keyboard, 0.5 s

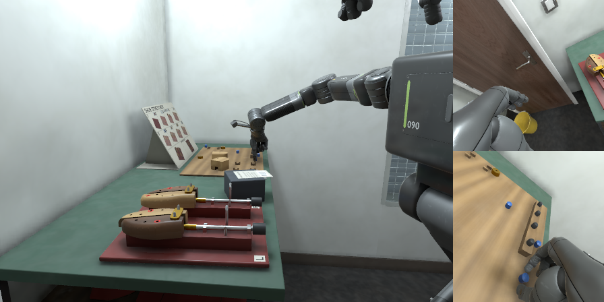R 138 337 1368, 1 100 0, 22 0 98, 11, tips 15 28 124, 16 66 125, 6 44 74, -10 40 66, -21 39 60. L 193 -83 371, 0 100 0, 97 0 25, 96, tips 15 12 123, 21 -106 124, 4 -106 125, -13 -107 122, -28 -104 102. Base. Camera 361, 0 22 98, 100 0 0

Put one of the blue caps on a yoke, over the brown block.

R> x10 thumb 0 3 0 index 0 -3 0
